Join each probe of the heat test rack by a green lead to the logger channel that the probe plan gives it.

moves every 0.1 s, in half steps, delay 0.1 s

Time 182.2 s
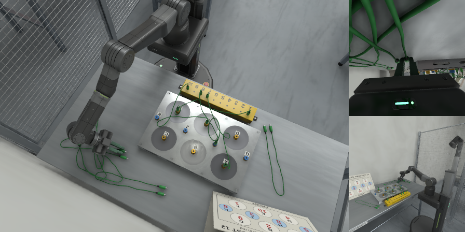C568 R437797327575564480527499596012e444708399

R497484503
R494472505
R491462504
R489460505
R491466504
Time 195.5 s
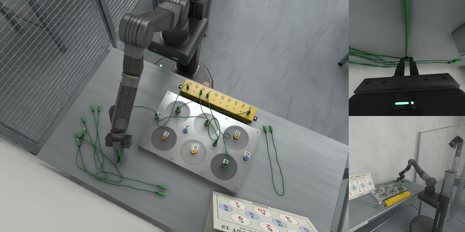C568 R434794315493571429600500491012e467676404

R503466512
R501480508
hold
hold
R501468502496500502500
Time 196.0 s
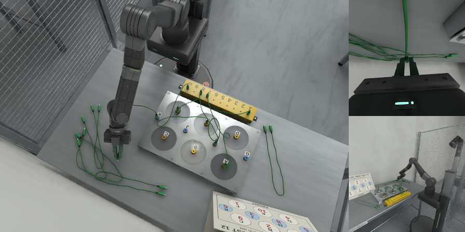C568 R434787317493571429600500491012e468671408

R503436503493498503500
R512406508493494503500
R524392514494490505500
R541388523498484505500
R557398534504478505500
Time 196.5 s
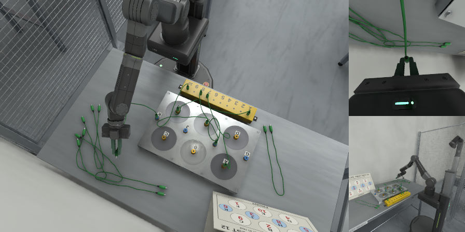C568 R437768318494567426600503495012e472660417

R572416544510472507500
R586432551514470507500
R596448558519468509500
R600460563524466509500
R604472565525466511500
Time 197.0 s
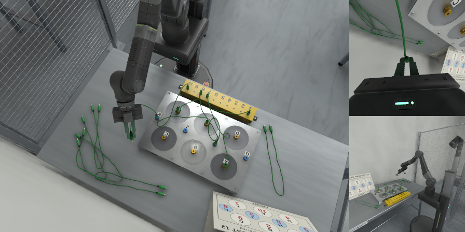C568 R461745332510576435596509525012e487642438

R605480569525466513500
R605488569527466516500
R603492570528466518500
R601496569529466520500
R596500569528466523500
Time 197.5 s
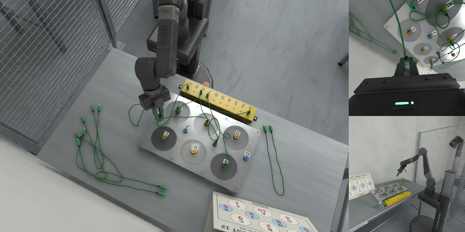C568 R487741348514589457584512554012e497636448

R593504566524466524500
R589506561522468525500
R583510559521468528500
R578510557519468529500
R575514556520468530500
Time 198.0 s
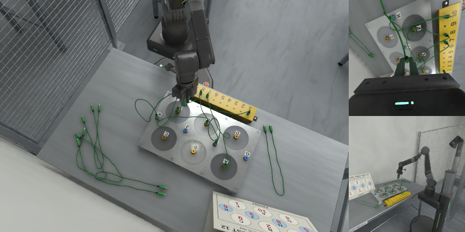C568 R514743367498599484556515582012e510635454

R572516553518470531500
R568520549515470533500
R562522547513470534500
R558530542512472536500
R555536539510474537500
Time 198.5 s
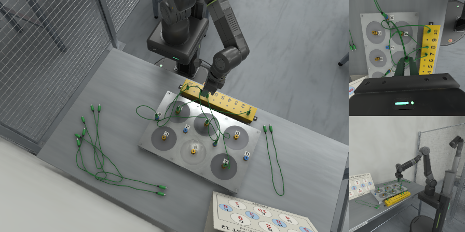C568 R532748379472596494528514595012e522637453

R551544536510474537500
R546556534510474537500
R537576529510478537500
R528590525512482536500
R518582516511488526500
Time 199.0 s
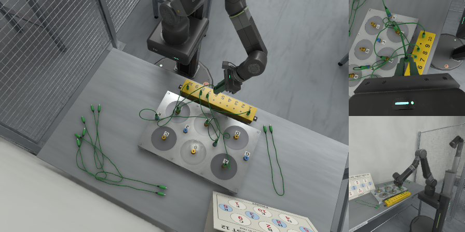C568 R546763389441580492499509600012e545649445

R506566508509496516500
R498546505508498508500
R497530503504500505500
R498516501
R498510501501500502500
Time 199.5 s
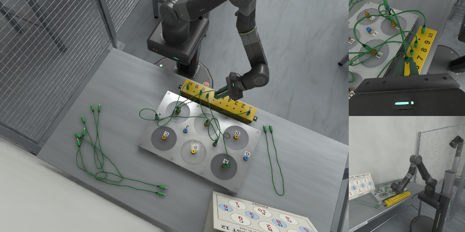C568 R548779391429571495493500600012e560663437

R498504501
hold
hold
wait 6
R497500499
hold
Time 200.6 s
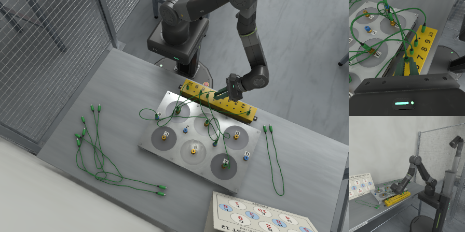C568 R548781391429570495493500600012e561664436

hold
hold
R498506501
R497514499501500497500
R497512499
R498508501
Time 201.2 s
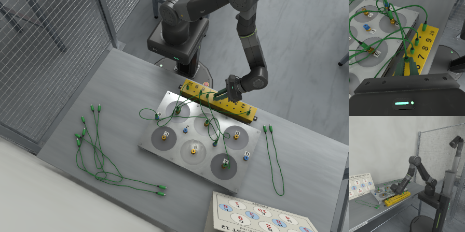C568 R548783390429571495493499600012e561665436

R498508501
R498510501
R500512500
R500516500
R500520500
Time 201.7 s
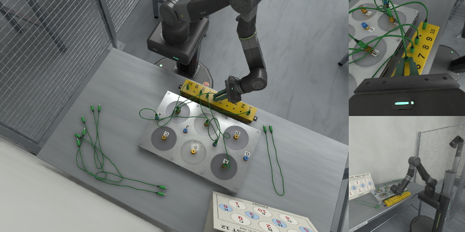C568 R548785391429570496493499600012e563667434

R500522500
R500516500
hold
R500506500
R499500498
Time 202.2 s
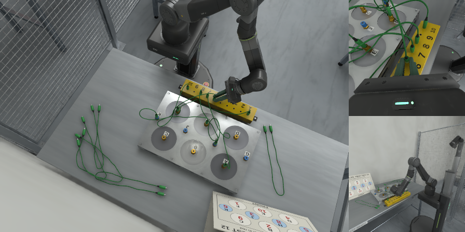C568 R548786391428569495493500600012e564668434

R500498500
hold
R500498500
hold
R500498500500500500513
hold
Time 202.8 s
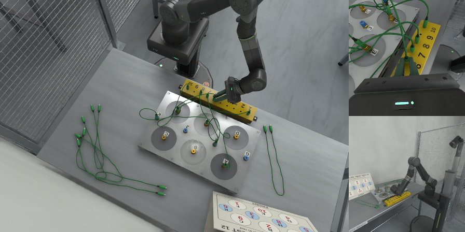C568 R548786391429570496493499600012e563668434

hold
hold
R501496502499498498492
R516478502496496495500
R533456501491494491500
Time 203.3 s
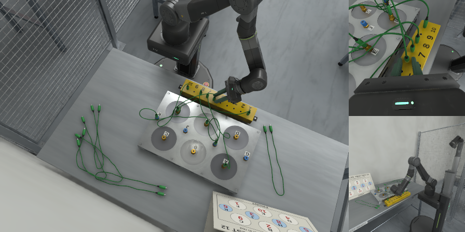C568 R549785390430571495492500600025e563667434

R538426501489494485500
R530404498487496482500
R500400489488504479500
R468408477491514480500
R436434461497522484500
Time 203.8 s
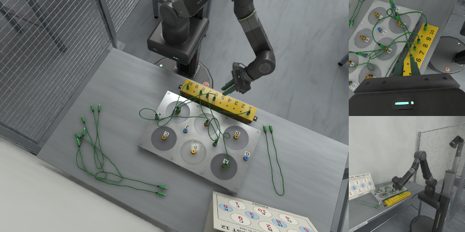C568 R554763389442580486493512599017e551651446

R417458447501528488500
R407476443504532489500
R404482442504532489500
R404488442504532489500
R407492443503532488500
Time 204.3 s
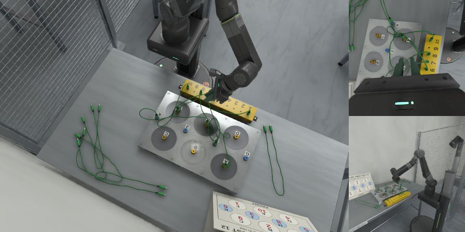C568 R528753372452588505525508596017e531646438

R406494441501530488500
R406496441501528488500
R406498441499526487500
R406498441496524486500
R406500441496522486500
